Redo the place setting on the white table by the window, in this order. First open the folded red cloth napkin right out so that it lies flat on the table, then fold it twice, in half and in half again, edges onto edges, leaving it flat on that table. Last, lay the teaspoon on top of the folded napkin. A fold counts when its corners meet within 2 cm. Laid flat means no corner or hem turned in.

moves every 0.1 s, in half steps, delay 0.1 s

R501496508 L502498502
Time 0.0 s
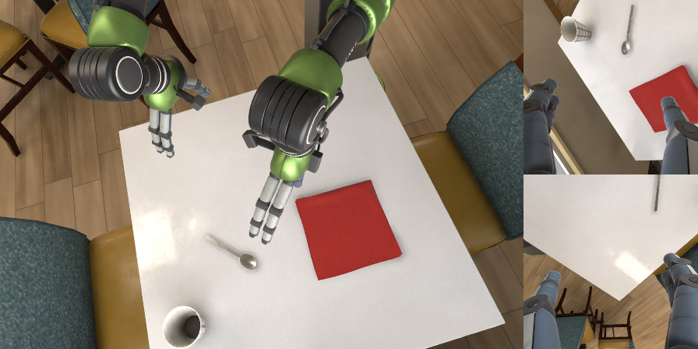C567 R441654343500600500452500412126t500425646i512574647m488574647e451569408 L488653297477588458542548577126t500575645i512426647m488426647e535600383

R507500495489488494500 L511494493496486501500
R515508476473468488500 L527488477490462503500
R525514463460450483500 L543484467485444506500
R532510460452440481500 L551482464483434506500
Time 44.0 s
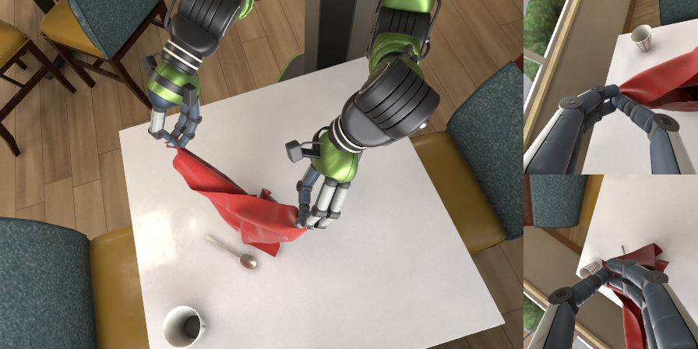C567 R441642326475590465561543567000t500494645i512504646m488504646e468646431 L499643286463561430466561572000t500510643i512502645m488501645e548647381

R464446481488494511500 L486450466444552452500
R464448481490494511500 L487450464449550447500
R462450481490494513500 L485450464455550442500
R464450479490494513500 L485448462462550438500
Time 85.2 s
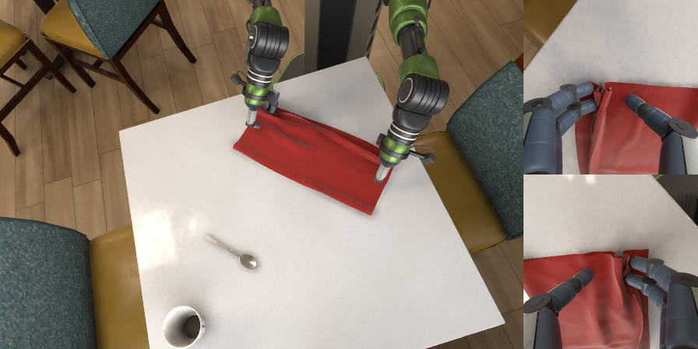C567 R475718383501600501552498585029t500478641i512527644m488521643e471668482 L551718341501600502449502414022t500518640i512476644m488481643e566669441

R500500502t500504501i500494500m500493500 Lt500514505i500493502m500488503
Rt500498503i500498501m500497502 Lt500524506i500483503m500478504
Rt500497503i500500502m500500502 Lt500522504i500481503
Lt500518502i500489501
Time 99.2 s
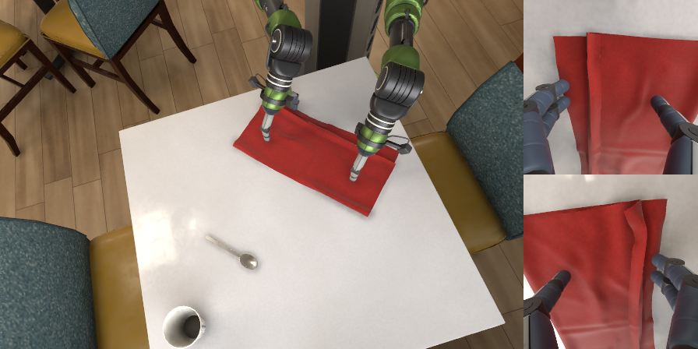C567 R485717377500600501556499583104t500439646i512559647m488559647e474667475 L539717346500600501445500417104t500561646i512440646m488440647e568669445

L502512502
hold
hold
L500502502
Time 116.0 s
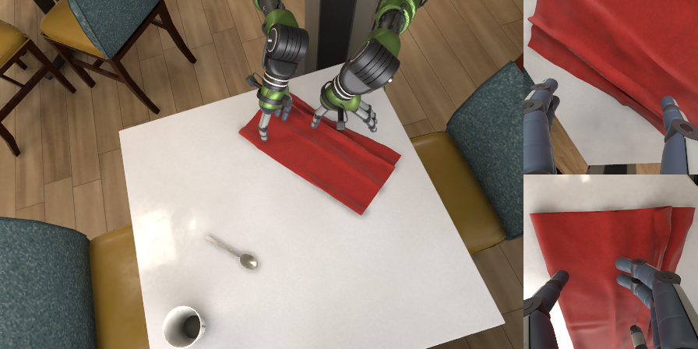C567 R486715380502600503559496581062t500436646i512515647m488515647e474667476 L526707367516599498402516515126t500575646i512426647m488426647e568669443

R525502536502506498500
R517504526502504498500 L500500502
R510506517
R505510511
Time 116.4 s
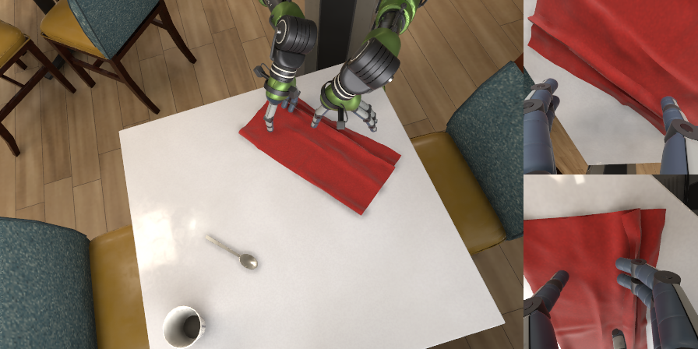C567 R489715385503600504561495579062t500436646i512515647m488515647e473668479 L526707367516599498402516515126t500575646i512426647m488426647e568669443

R503514508
R501516506
R501512504
hold
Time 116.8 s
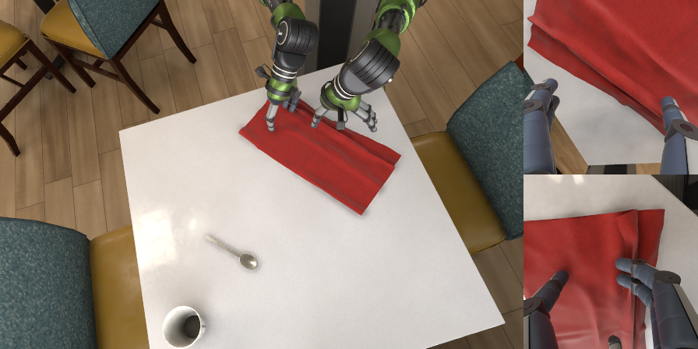C567 R490717386503600504561495579062t500436646i512515647m488515647e473668480 L526707367516599498402516515126t500575646i512426647m488426647e568669443

hold
hold
Ri500514500m500514500
Ri500519502m500518502
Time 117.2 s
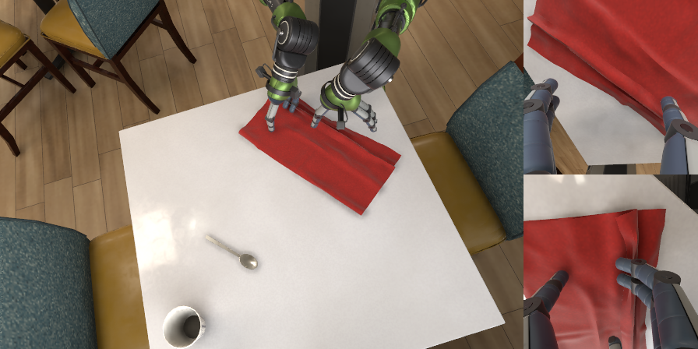C567 R490717386503600503561496579064t500436645i512517647m488517647e473668480 L526707367516599498402516515126t500575646i512426647m488426647e568669443

Ri500519502m500519502 L500498502
Ri500519501m500519501
Ri500518499m500518499
Ri500517498m500517498
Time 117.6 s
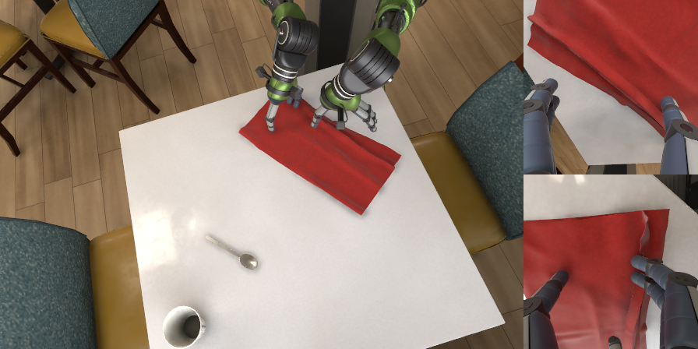C567 R490717386503600503561496579084t500436646i512537648m488537649e473668480 L526707367516599498402516515126t500575646i512426647m488426647e568669443

hold
hold
hold
hold
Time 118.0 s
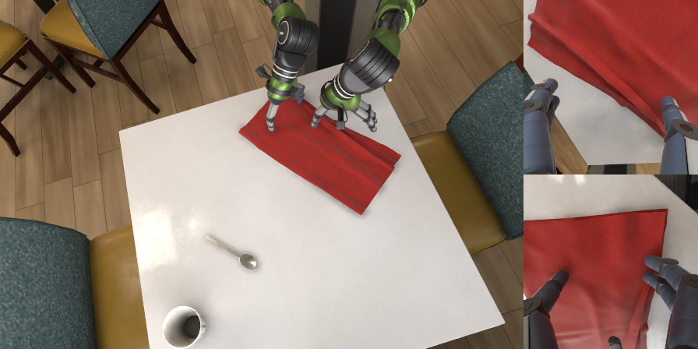C567 R490717386503600503561496579097t500436646i512551646m488550647e473668480 L526707367516599498402516515126t500575646i512426647m488426647e568669443

hold
hold
hold
hold
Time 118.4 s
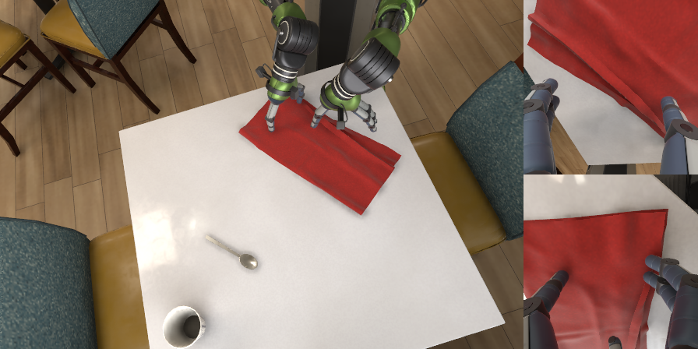C567 R490717386503600503561496579097t500436646i512551646m488550647e473668480 L526707367516599498402516515126t500575646i512426647m488426647e568669443

L495506524500500502500
R499506504502500498500 L490512545501500506500
L488516559501500506500
R501506504500500500500 L488516557501500506500
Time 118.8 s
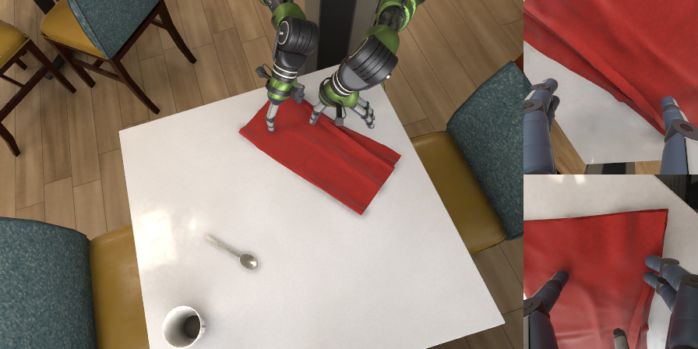C567 R490718386502600503561496579097t500436646i512551646m488550647e473668480 L525709373514599498402514515126t500575646i512426647m488426647e571668448

L490518547499500506500
R500506502500500500500 L491518539
R500506502 L494518529
R499506504500500500500 L495516520502500502500
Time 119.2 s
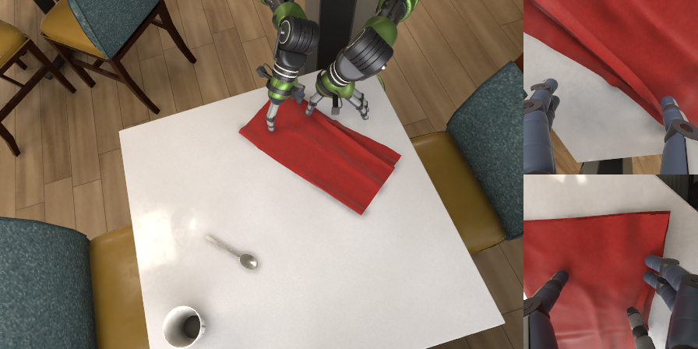C567 R490718386502600501561498579098t500436646i512551646m488550647e473668481 L523712380511599498402511515126t500575646i512426647m488426647e574667454

L496516512
R499508504500500502500 L497516508
L499516506
R501508504500500502500 L499516504
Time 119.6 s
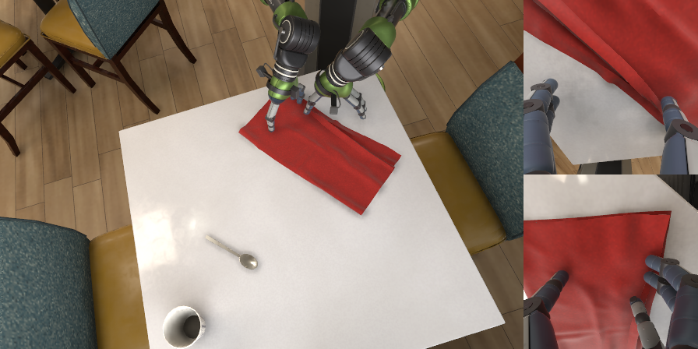C567 R490718386501600501561499579098t500436646i512551646m488550646e473668481 L523715382510599499402510515126t500575646i512426647m488426647e575667455

L500510502
hold
R500508502
hold
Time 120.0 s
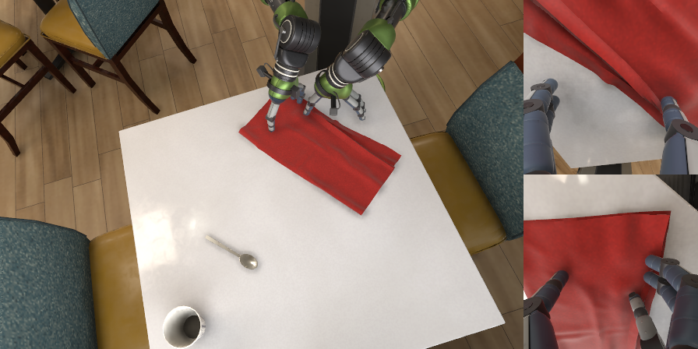C567 R490718386501600501561499579098t500436646i512551646m488550646e473668481 L522716382510600499402510515126t500575646i512426647m488426647e575667455

hold
L502500502t500500499
L504498503
L509496507
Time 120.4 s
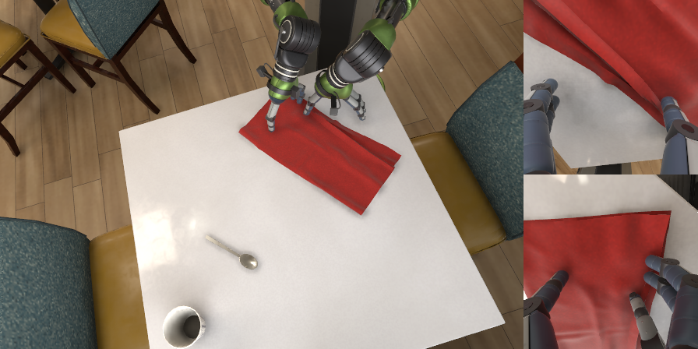C567 R490718386501600501561499579098t500436646i512551646m488550646e473668481 L523716382510600499402510515126t500575645i512426647m488426647e575667455

L515496510
L521498511
L525500511t500500501
L526500505
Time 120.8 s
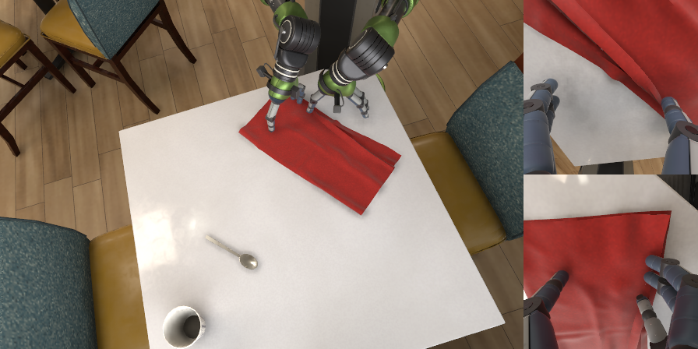C567 R490718386501600501561499579098t500436646i512551646m488550646e473668481 L526716384510599499402510515126t500575645i512426647m488426647e576666458

L524500499
L523500491t500499500
L524500485
L527500481
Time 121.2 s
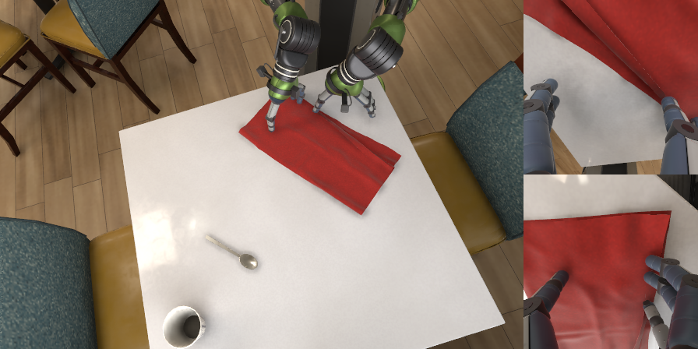C567 R490718386501600501561499579098t500436646i512551646m488550646e473668481 L530716383510599499402510515126t500576645i512426647m488426647e576666460

L527500479
L527502477
L527500477
L528500475
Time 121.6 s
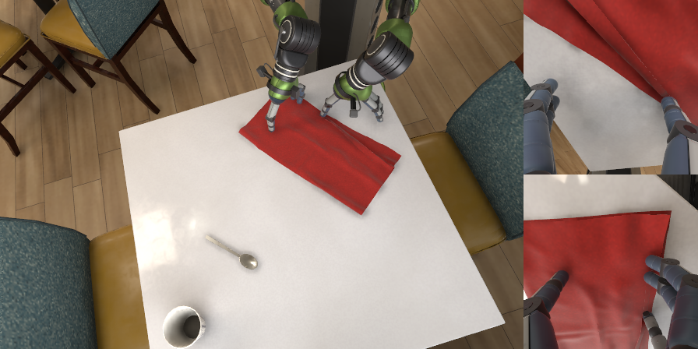C567 R490718386501600501561499579098t500436646i512551646m488550646e473668481 L535716379510600499402510515126t500576645i512426647m488426647e572666458

L528500475t500499501
L528500475
L530500474
L530500472t500498501
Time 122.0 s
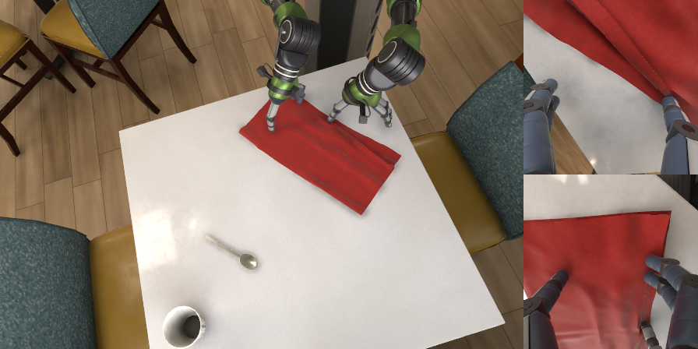C567 R490718386501600501561499579098t500436646i512551646m488550646e473668481 L540716374510600499402510515126t500576646i512426647m488426647e570667456

L530500474
L521500483
hold
hold
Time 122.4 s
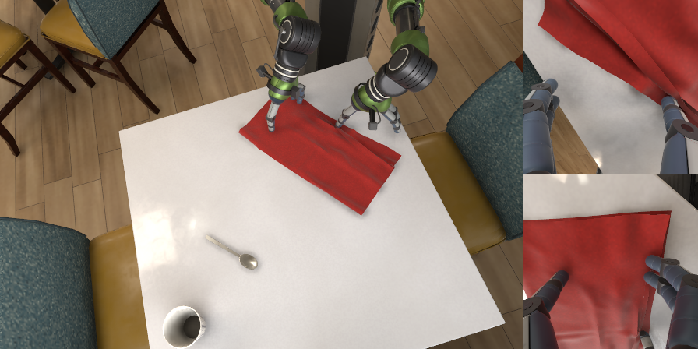C567 R490718386501600501561499579098t500436646i512551646m488550646e473668481 L544716371510600499402510515126t500575646i512426647m488426647e568668453

hold
Lt500498500
hold
hold
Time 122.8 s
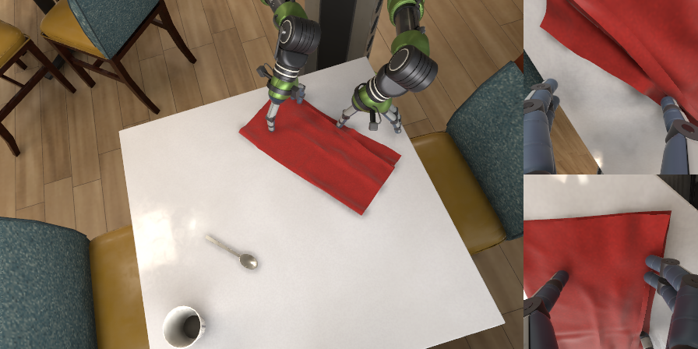C567 R490718386501600501561499579098t500436646i512551646m488550646e473668481 L544716371510599499402510515126t500574646i512426647m488426647e568668453

L502484500500528502500
L504468499499556504500
L506460497488570500500t500501500
L509464493472566498500
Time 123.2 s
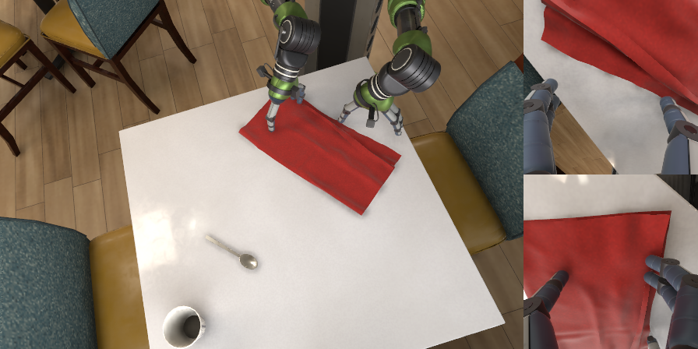C567 R490718386501600501561499579098t500436646i512551646m488550646e473668481 L544713370508600496407509535126t500574646i512426647m488426647e568668451

L507472475460564497500
L506478454454564494500
L503484436455568488500
L501490430458572484500
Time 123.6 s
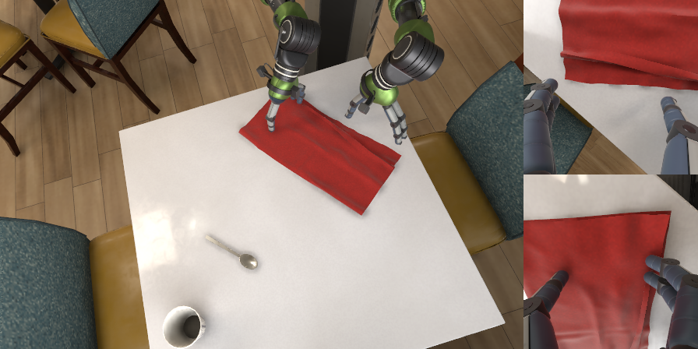C567 R490718386501600501561499579098t500436646i512551646m488550646e473668481 L546708363504594467431527567126t500575645i512426647m488426647e568668453

L503494436462576479500
L503500448467580473500
L504502458474580470500
L503506462478580469500
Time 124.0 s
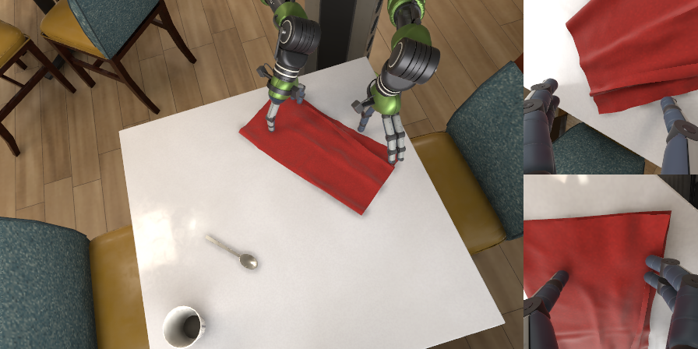C567 R490718386501600501561499579098t500436646i512551646m488550646e473668481 L546707352496585448474550583126t500575645i512426647m488426647e568668449

L503508466484580468500
L504510468489582464500
L506514469495582463500
L506520469501582462500
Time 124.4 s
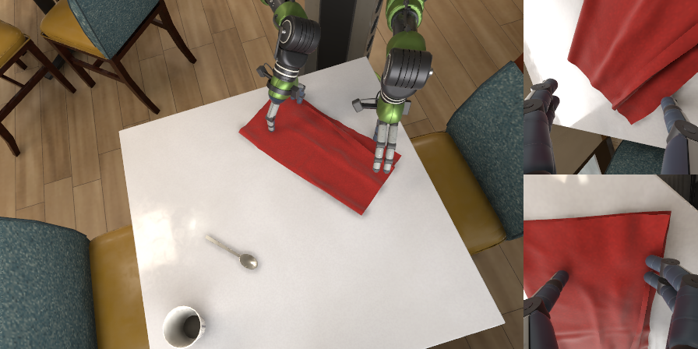C567 R490718386501600501561499579098t500436646i512551646m488550646e473668481 L547708346487584447526555580126t500575645i512426647m488426647e567669444

L506526471505580462500
L506530473509576463500
L506524483505554474500
hold
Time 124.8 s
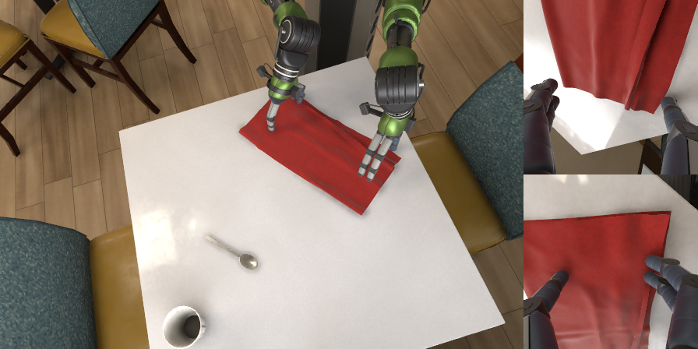C567 R490718386501600501561499579098t500436646i512551646m488550646e473668481 L547711342485590460568539562126t500575645i512426647m488426647e565669436

L503512496
hold
hold
Lt500493500
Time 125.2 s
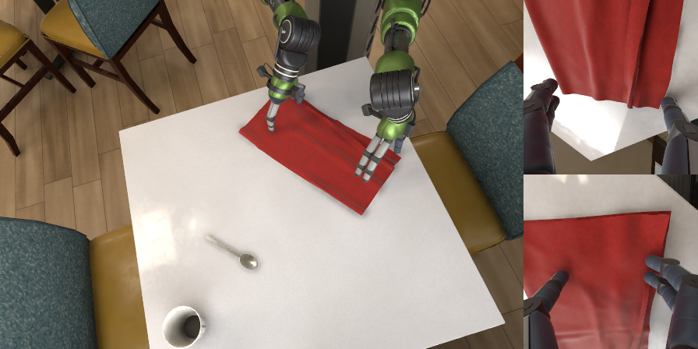C567 R490718386501600501561499579098t500436646i512551646m488550646e473668481 L547711342486591461571537560126t500575645i512426647m488426647e565669435

hold
hold
hold
Lt500494501
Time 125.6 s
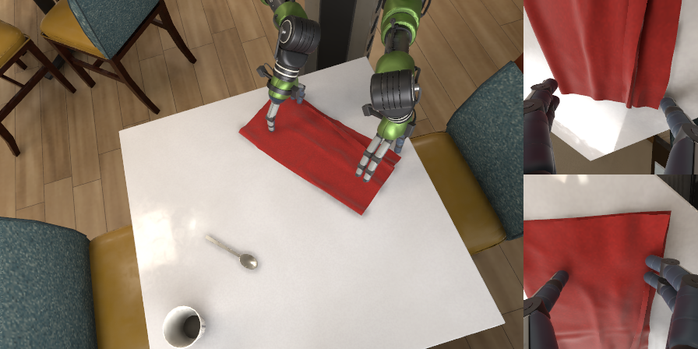C567 R490718386501600501561499579098t500436646i512551646m488550646e473668481 L548712342486591461571537560126t500573644i512426647m488426647e565669435

hold
Lt500494500
Lt500494500
hold
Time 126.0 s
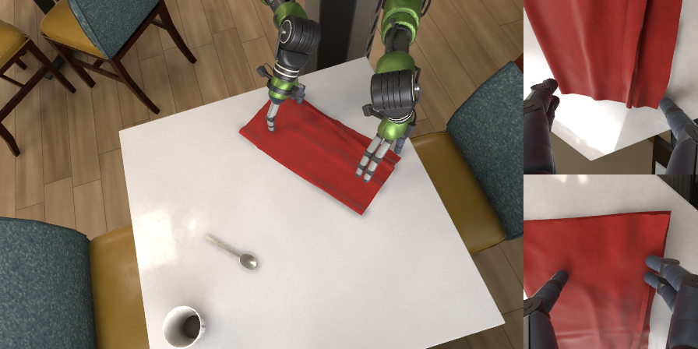C567 R490718386501600501561499579098t500436646i512551646m488550646e473668481 L548712342485591460571537559126t500571642i512426647m488426647e565669435

Lt500495500
Lt500495500
Lt500495499
Lt500495499
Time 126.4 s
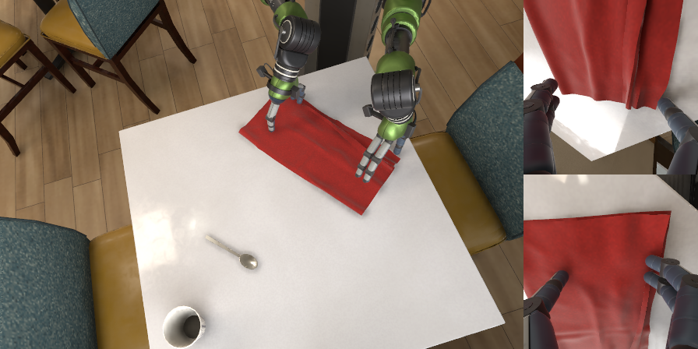C567 R490718386501600501561499579098t500436646i512551646m488550646e473668481 L548712342485590460572538559124t500568641i512426647m488426647e565669436

Lt500496499
Lt500496499
Lt500496499
Lt500496498
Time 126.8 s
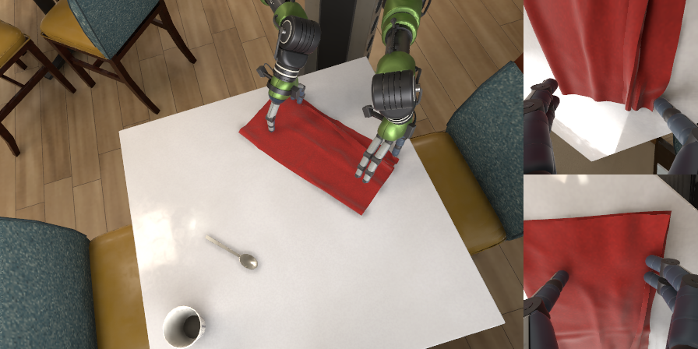C567 R490718386501600501561499579098t500436646i512551646m488550646e473668481 L548713341484590459571539558119t500562640i512426647m488426647e566669436

hold
Lt500499499
hold
hold
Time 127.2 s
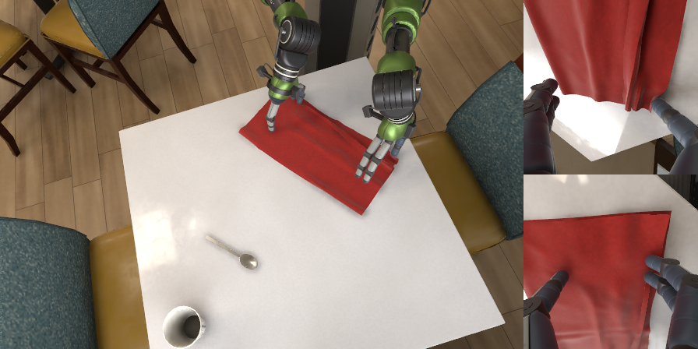C567 R490718386501600501561499579098t500436646i512551646m488550646e473668481 L548713341484590459571540558117t500560638i512426647m488426647e566669437

L504476503t500503504i500509500m500510500
L505462505t500513507i500501500m500501500
L505466505t500513506i500497499m500497499
hold
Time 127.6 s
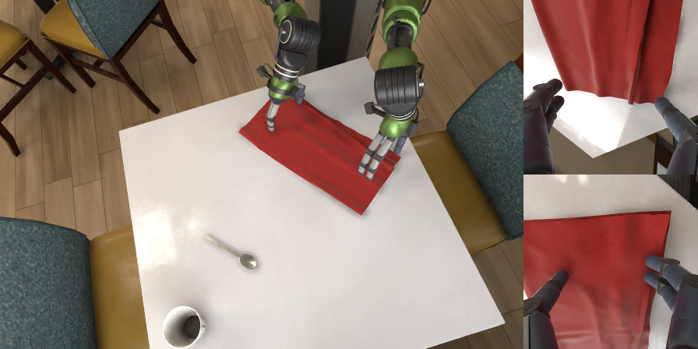C567 R490718386501600501561499579098t500436646i512551646m488550646e473668481 L548709342484590459571540558122t500569644i512430647m488430647e566669436

Lt500504501m500498500
hold
hold
L505486476485474506500
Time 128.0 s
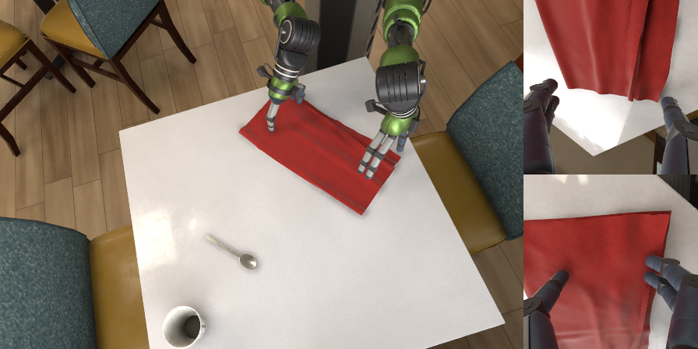C567 R490718386501600501561499579098t500436646i512551646m488550646e473668481 L549708342484590459571540558126t500576646i512426646m488426646e566669436

L511472451470446514500
L518460438461424519500
L524456441461418521500
L527458449465416523500
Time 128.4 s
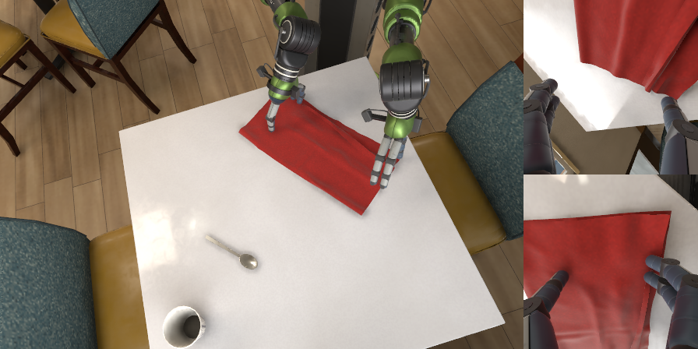C567 R490718386501600501561499579098t500436646i512551646m488550646e473668481 L552702332496578438541558571126t500575646i512426646m488426647e565669436

L530462458468416528500
L533468468472416531500
L533474476474416531500
L530482486475416533500
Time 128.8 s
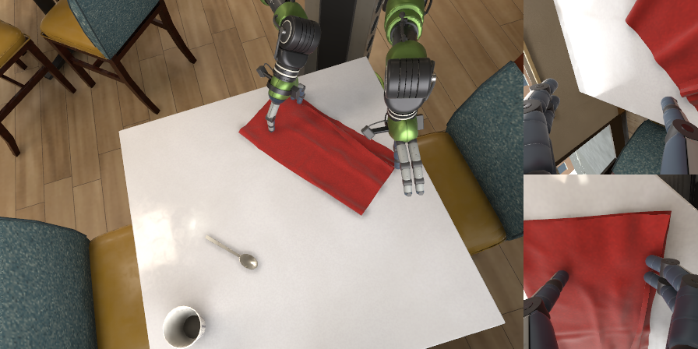C567 R490718386501600501561499579098t500436646i512551646m488550646e473668481 L558696325519567428493574567126t500575646i512426646m488426647e565669434

L529490494479416536500
L526498501483416538500
L523502509487416539500
L516506514488418541500
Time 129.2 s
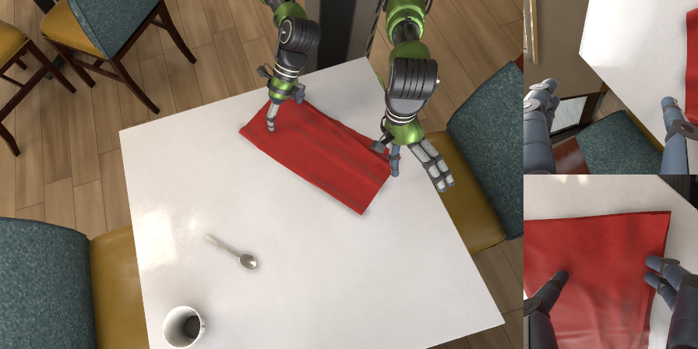C567 R490718386501600501561499579098t500436646i512551646m488550646e473668481 L563695325540566436447573543126t500575646i512426646m488426647e565669434

L509510519492418541500
L503516523494418544500
L495520526498418546500
L486522528500420548500
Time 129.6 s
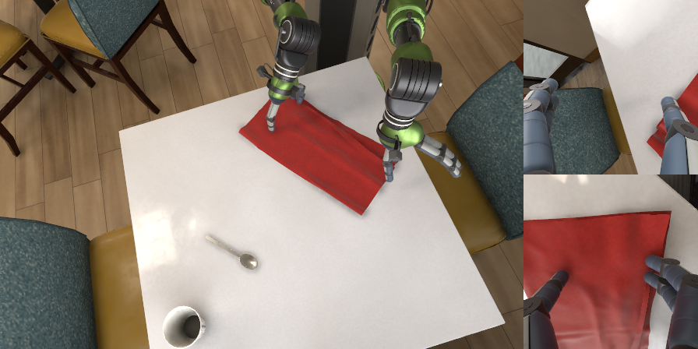C567 R490718386501600501561499579098t500436646i512551646m488550646e473668481 L564698328549575456418556505126t500575646i512426646m488426647e565669434

L478524529503422551500
L470526528505424551500
L462528527507424553500
L452528526509426556500
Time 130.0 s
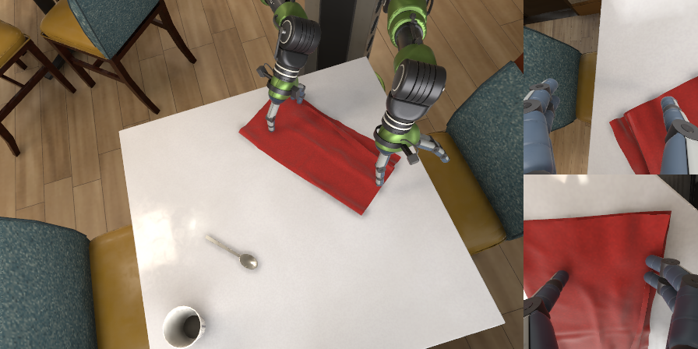C567 R490718386501600501561499579098t500436646i512551646m488550646e473668481 L560702333541588477411533469126t500575646i512426646m488426647e565669434

L446528525513426556500
L439526520514428558500
L437522516515434556500
L454512510511454540500
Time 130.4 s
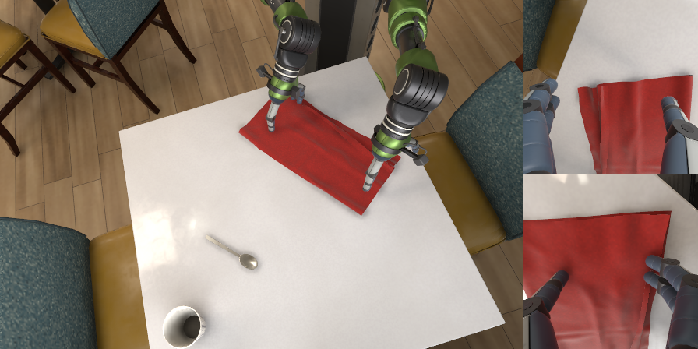C567 R490718386501600501561499579098t500436646i512551646m488550646e473668481 L548708337510600498430505429126t500575646i512426646m488426647e566669435

hold
hold
hold
L500500502
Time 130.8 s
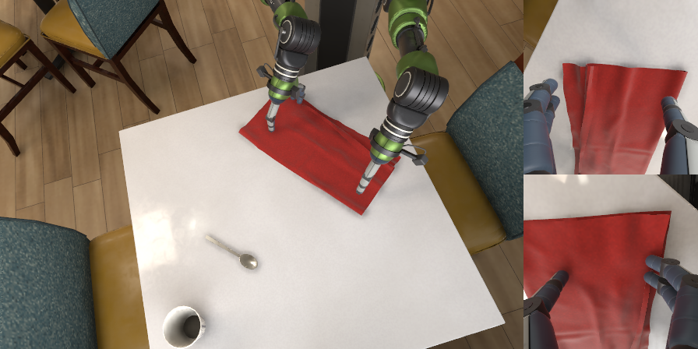C567 R490718386501600501561499579098t500436646i512551646m488550646e473668481 L545709338501600501437501422126t500575646i512426646m488426647e566669435

Lt500499500i500504500m500503500
L500500502500500500500t500497499i500511503m500510503
Lt500497499i500524506m500524506
Lt500494500i500524505m500524505
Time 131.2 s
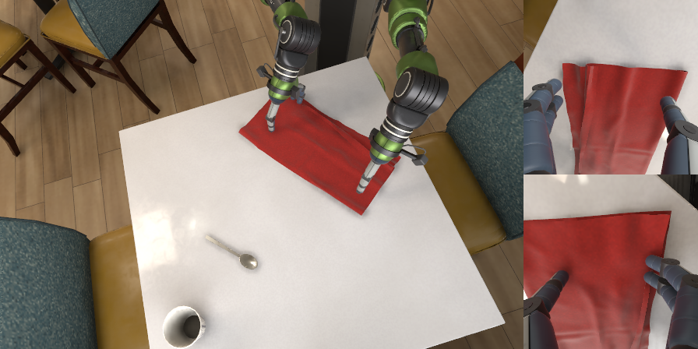C567 R490718386501600501561499579098t500436646i512551646m488550646e473668481 L545709338501600501437501422118t500573645i512437649m488437650e566669435

Lt500490500i500524503m500524503
Lt500491500i500519500m500524500
Li500515499m500524499
Lt500498500i500511498m500524497
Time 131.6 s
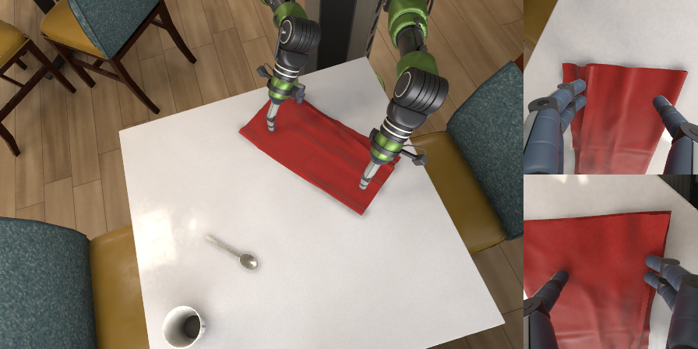C567 R490718386501600501561499579098t500436646i512551646m488550646e473668481 L545709338501600501437501422080t500562645i512464652m488468652e566669435

Li500509497m500523495
Li500507497m500517495
Li500507497m500510497
hold
